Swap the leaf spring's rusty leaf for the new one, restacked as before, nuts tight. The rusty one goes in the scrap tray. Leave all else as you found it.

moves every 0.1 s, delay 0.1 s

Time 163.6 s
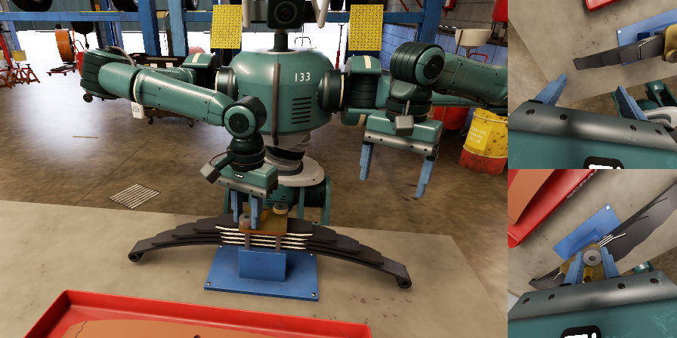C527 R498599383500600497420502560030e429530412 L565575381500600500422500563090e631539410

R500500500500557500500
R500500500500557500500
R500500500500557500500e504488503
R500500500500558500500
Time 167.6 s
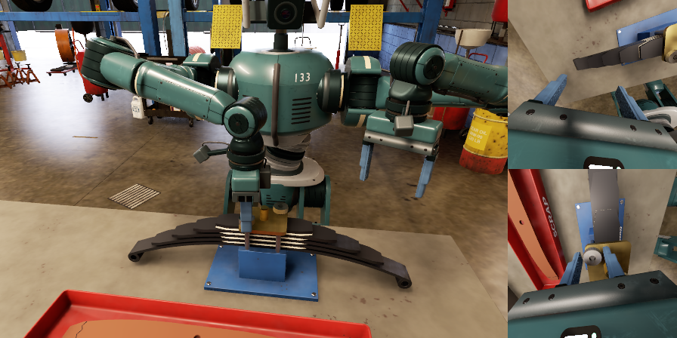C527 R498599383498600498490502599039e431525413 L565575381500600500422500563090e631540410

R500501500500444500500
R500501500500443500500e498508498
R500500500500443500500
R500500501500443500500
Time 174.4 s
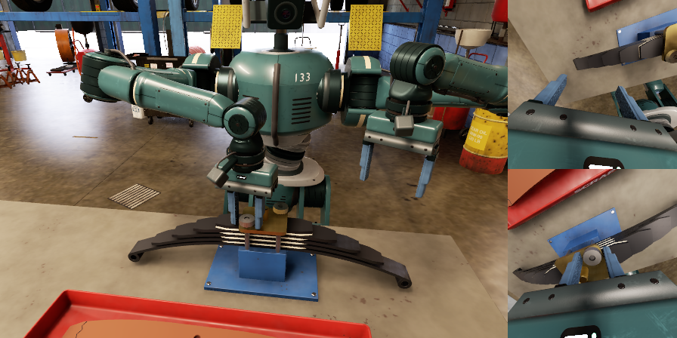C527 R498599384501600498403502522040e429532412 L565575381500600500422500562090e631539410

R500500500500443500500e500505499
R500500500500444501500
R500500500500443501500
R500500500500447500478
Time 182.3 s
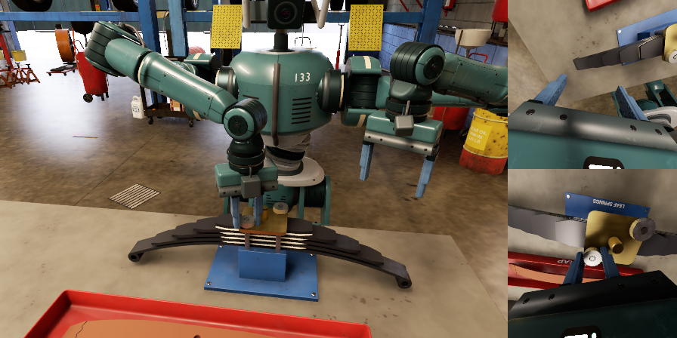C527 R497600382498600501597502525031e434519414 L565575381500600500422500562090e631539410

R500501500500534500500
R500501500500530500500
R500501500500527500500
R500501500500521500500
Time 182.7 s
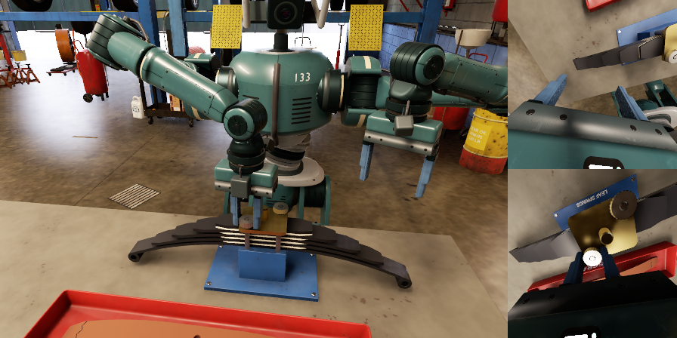C527 R497600383499600502595502468031e435516415 L565575381500600500422500563090e631539410

R500501500500515500500e504494502
R499501500500511500500
R500500500500500500500
hold
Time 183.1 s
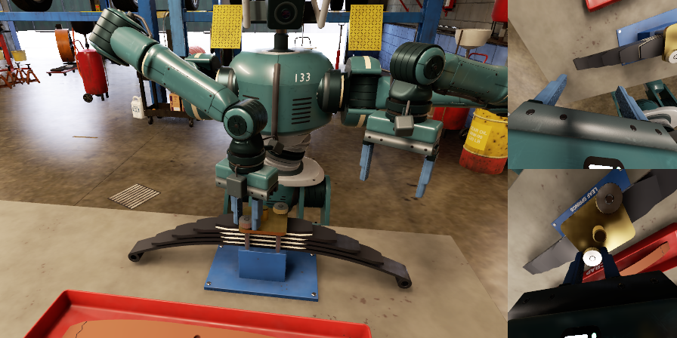C527 R497600383500600502587502450031e437514416 L565575381500600500422500563090e631540410

hold
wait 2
R500500500500499500514
R500499500500499500508
hold
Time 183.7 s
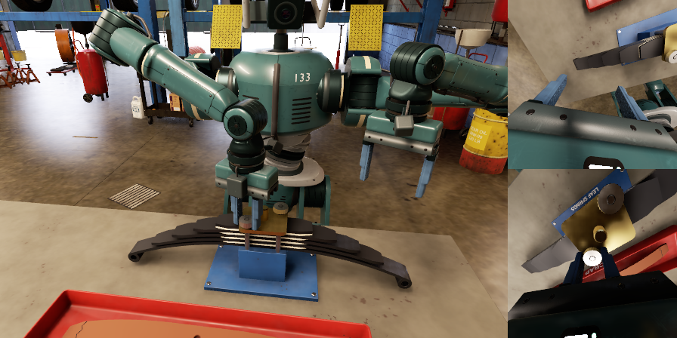C527 R497600383499600502588502453031e437514416 L565575381500600500422500563090e631540410

R500499500
R500498500
R500494500
R500489500
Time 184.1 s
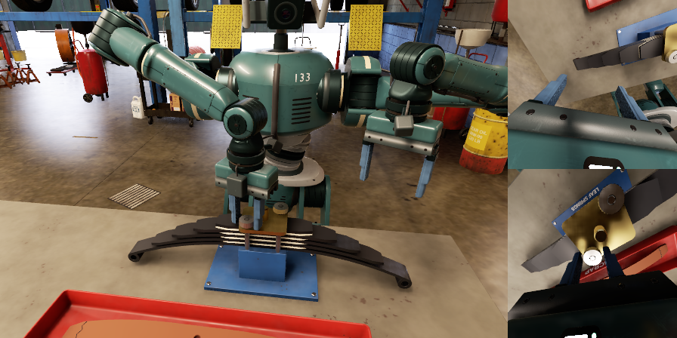C527 R497600383499600502588502453039e437514416 L565575381500600500422500563090e631540410

R500484500
R498479501500500500540
R490474503500500500540
R479471506500500500540
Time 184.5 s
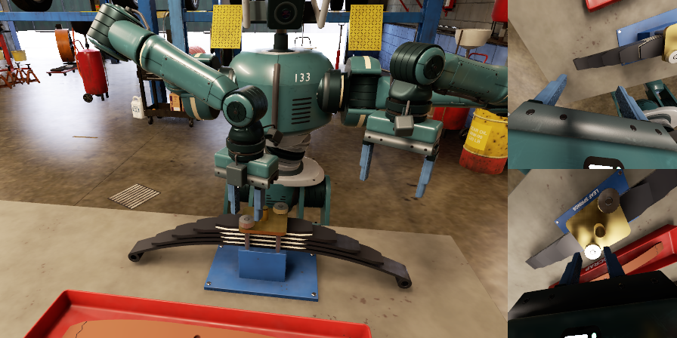C527 R496593383500600502588501453045e436512418 L565575381500600500422500563090e631540410

R466474509500500500536
R458480511
R453485512
R453489513
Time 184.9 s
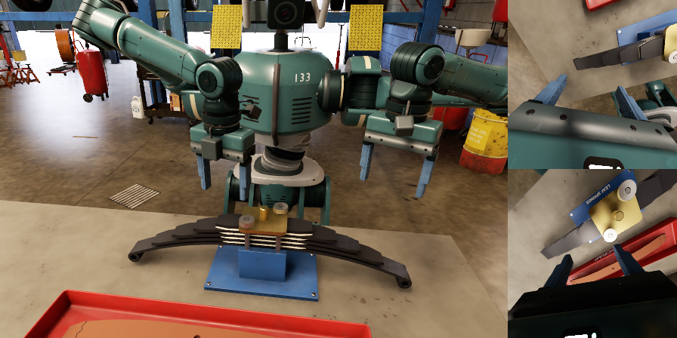C527 R484582386500600502589501453081e423508427 L565575381500600500422500563090e631540410

R452492513
R451493513e467507533
R451495513
R455495512
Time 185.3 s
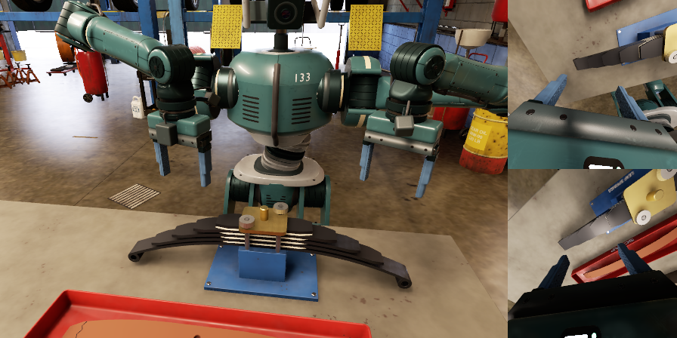C527 R463578392500600502589501453090e408511441 L565575381500600500422500562090e631540410

R466497509
R477499506
R489500503
R496500501
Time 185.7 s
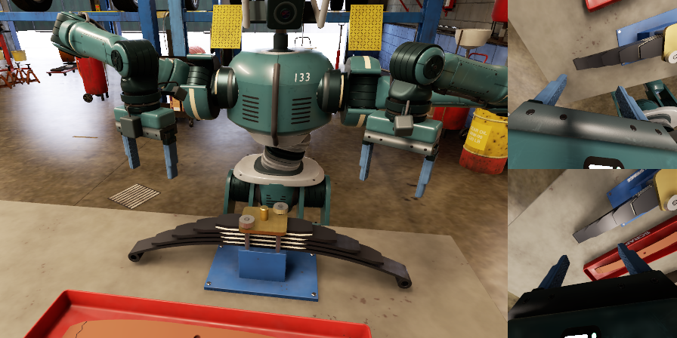C527 R448577396500600502589501454090e398516452 L564575381500600500422500563090e631540410

hold
hold
hold
hold
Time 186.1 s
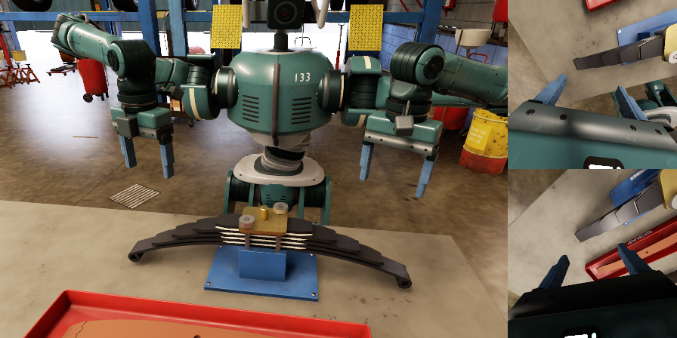C527 R447577397500600502589501454090e398516453 L565575381500600500422500562090e631539410

hold
hold
hold
hold
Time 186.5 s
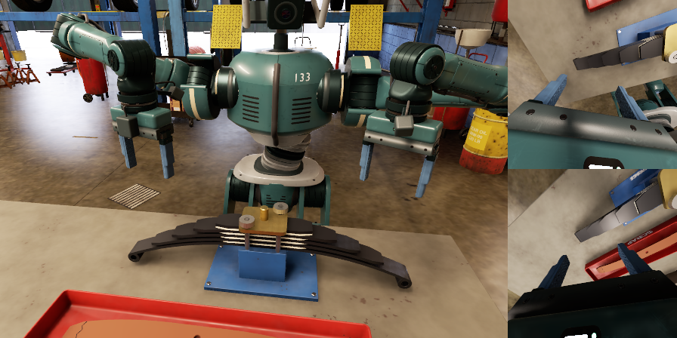C527 R447577397499600502589501454090e398516453 L565575381500600500422500563090e631539410

done
